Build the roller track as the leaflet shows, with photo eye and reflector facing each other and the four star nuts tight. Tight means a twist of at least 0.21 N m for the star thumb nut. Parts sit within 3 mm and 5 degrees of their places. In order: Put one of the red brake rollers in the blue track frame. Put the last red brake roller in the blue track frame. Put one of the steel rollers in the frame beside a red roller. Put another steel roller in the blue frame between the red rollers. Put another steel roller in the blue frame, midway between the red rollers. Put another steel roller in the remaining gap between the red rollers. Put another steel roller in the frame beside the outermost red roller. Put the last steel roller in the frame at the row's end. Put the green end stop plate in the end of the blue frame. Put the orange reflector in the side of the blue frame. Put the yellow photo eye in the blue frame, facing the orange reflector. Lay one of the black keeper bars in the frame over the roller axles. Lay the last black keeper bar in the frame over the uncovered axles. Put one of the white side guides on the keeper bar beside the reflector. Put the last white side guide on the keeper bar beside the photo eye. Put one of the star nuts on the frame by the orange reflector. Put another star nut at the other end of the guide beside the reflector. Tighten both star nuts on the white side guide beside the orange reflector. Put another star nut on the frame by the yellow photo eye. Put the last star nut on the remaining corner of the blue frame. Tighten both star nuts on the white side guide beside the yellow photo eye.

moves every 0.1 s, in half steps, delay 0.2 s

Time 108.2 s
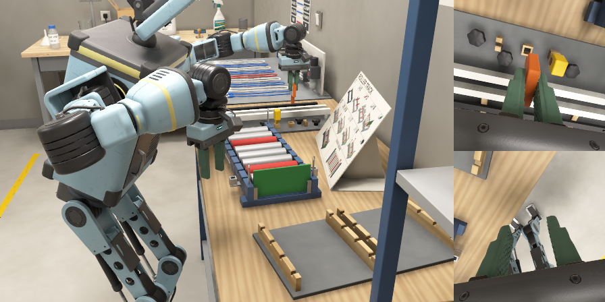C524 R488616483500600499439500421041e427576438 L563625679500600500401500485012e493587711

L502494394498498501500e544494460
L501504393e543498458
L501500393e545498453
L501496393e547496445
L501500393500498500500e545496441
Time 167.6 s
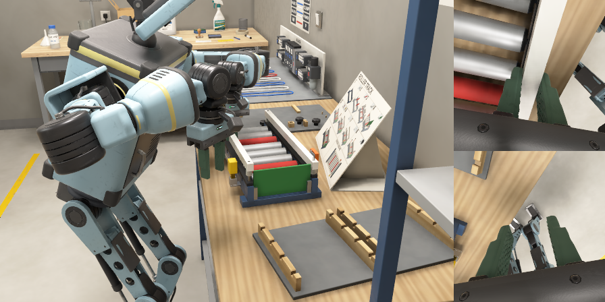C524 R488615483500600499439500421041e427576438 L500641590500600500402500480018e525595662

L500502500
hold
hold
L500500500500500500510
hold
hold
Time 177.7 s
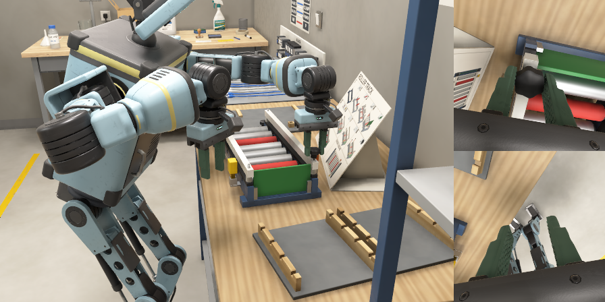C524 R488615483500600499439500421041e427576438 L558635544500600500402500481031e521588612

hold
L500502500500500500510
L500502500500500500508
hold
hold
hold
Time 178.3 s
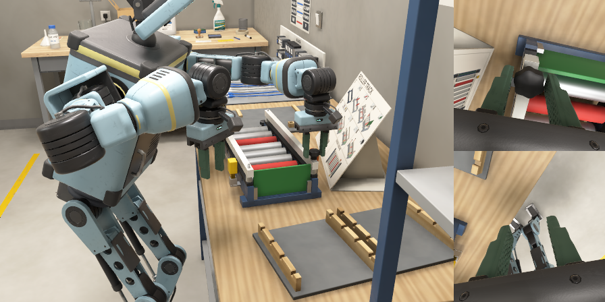C524 R488615483500600499439500421041e427576438 L558636544500600500402500481041e522588612

hold
R510502510500492500500 L500478500
R522504520500484500500 L501458506
R537504530500474500500 L504458541500494500503
R546506539500468500500 L507476580500486500500
R551508547500464500500 L512490601500484500500e528502606
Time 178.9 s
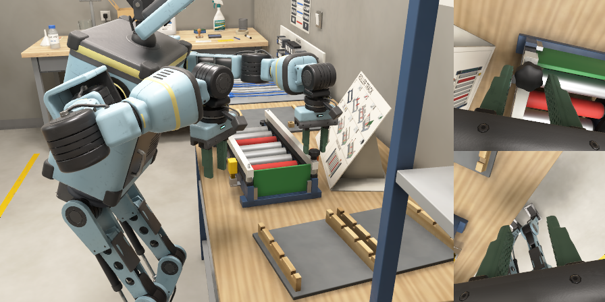C524 R491616485500600499443500418041e431575439 L558631545500600500402500482039e522586612

R551506547500464500500 L511498608501484502500e520504608
R551508543500464500500 L508500607501482502500e512508605
R551508543500464500500 L509500604500482500500e504508603
R549508544500464500500 L510500606501482502500
R549506544502464499500 L511500608501482502500
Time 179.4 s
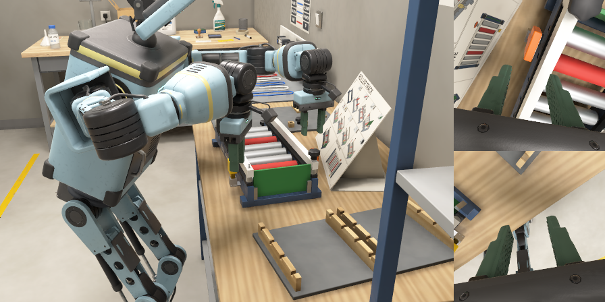C524 R504618497500600499474499404041e448572445 L561628570500600500406500467042e528587639

R551506543501464497500 L510500606501482502500
R551508543499464498500 L510500606500484500500
R549508544500464500500 L510500606500484500500
R550508546500464500500e550496541 L508500607501482502500e473498581
R552508545500464500500 L510500606501482502500e470494575
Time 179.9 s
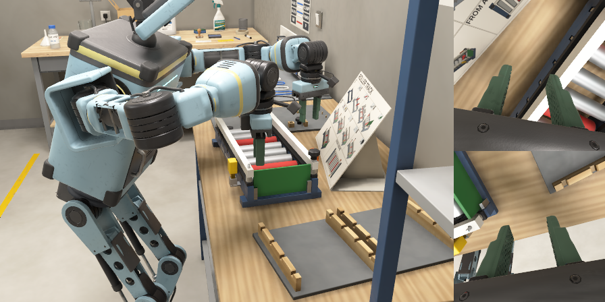C524 R518620509500600499508499400041e464572454 L564628600500600500412500452042e525589665

R551506543502464499500 L510500606500482500500
R549506544502466499500 L509500604500482500500
R549508544499466498500 L510500606500482500500
R551508543499464498500 L510500606500482500500
R551508543500464500500 L510502606501482502500
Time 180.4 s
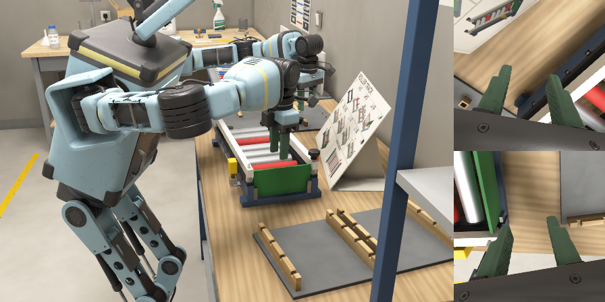C524 R532621522500600500541500409041e478572467 L566628629500600500422500438042e516590685

R551506543502464499500 L510500606503484501500e465492544
R551508543502464499500 L510498606502484499500
R549508544499464498500 L510498606500482500500
R550508546499464498500 L510504606500482500500
R548506542500466500500 L511510603500484500500
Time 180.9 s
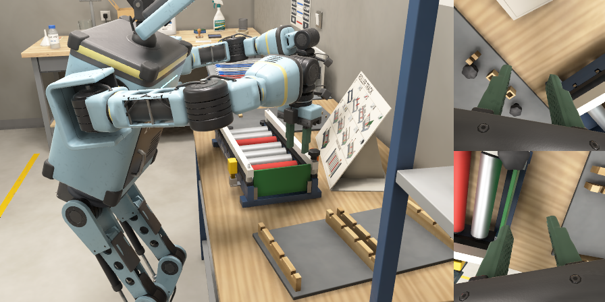C524 R546623534500600500570500428041e489574482 L569627658500600500433500426042e506589699

R542506536500470500500 L509522600500484500500
R530504527501478497500 L508548587502486499500
R519502517501486497500 L505572568502488499500
R511502508500492500500 L503584539e485518510
L502584520500496500500e489516506
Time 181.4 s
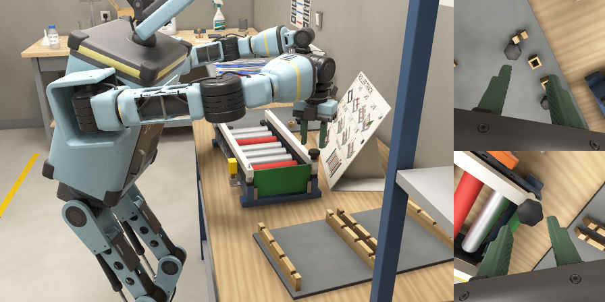C524 R557625544500600500588500452041e495576498 L572634686499600500446500416042e499591706

L501566506
L501544502
L500520500
hold
L500500500
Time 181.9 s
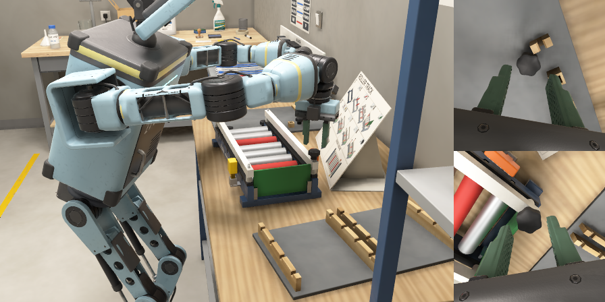C524 R559625545500600500589500455041e496577501 L572653692499600500449499414042e497595707

hold
L499502498
L500512500
L499526503
L498540501
L498544501
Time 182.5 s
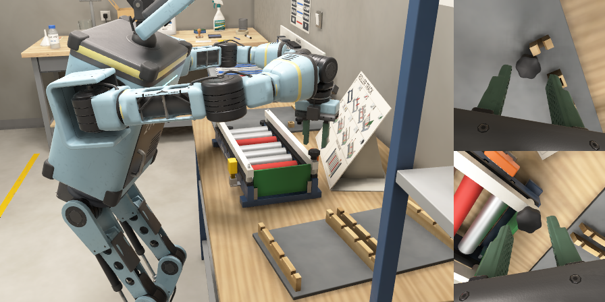C524 R559625545500600500589500455041e496577501 L572654692499600500449500414042e497596707

L500538500
L500524500
L500512500
hold
hold
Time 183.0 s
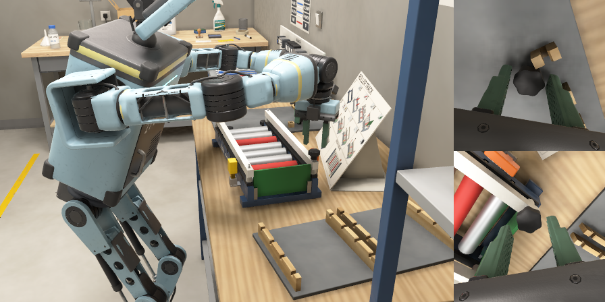C524 R559625545500600500589500455041e496577501 L572664692499600500449499414042e497599707

L500500500500500500479
hold
hold
hold
hold
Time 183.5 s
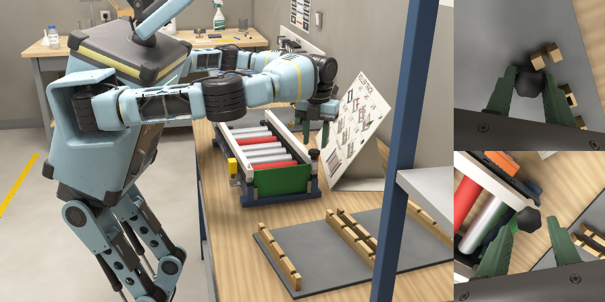C524 R559625545500600500589500455041e496577501 L572665692499600500449500414031e497599707

hold
R500500500500468500500 L500478500
R500500500500434500500 L500452500
R500500500500420500500 L500424500
R500500500500424500500 L500406500
R500500500500442500500 L498398496
R500500500500464500500 L493398492500498500500e499466503
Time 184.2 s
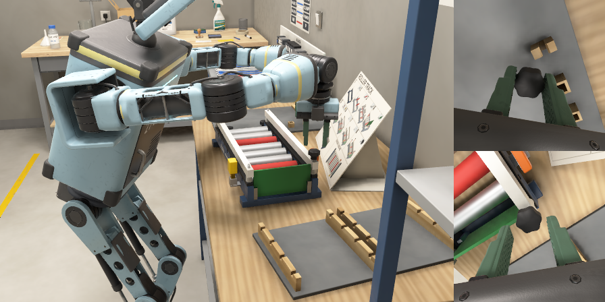C524 R559625545500600500600500493041e496577501 L572655692499600500449500414031e497596707

R500500500500484500500 L479408477500490500500e495466507
L463422461500482500500
L445448446501474502500
L435470431501470502500
L429490425498466501500
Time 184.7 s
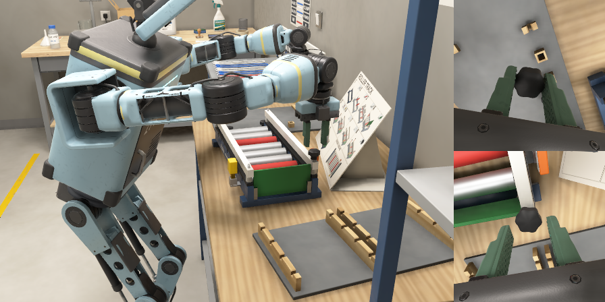C524 R559625545500600500597500524041e496578501 L568629687500600500455500411031e495589709

L427500424498466501500
L427502424498466501500
L428502426499466503500
L431506428499468503500
L441512437498472501500
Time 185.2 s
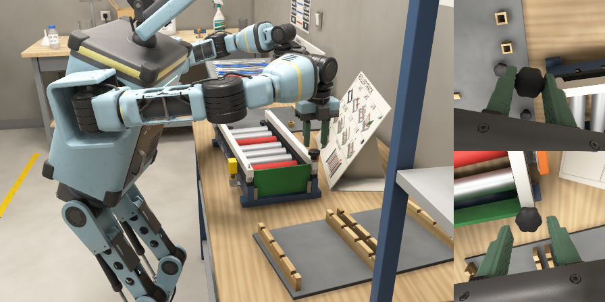C524 R559625545500600500597500523041e496578501 L549625668501600501484501401031e489588713

L464522458498482501500
L485528481
L497520495498498501500
hold
hold
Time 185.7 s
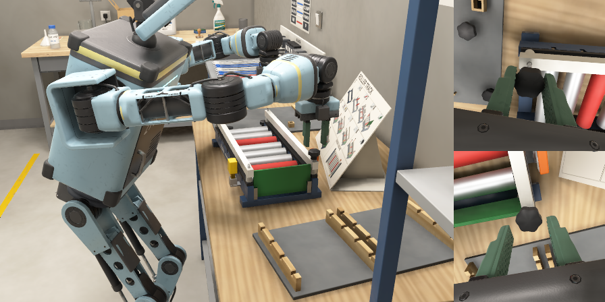C524 R559625545500600500597500523041e496578501 L536629654500600501504501400031e489589713

L499500498
R500504500 L499502498
R499520498 L500514500
R499534498 L500526500
R499538498 L500528500
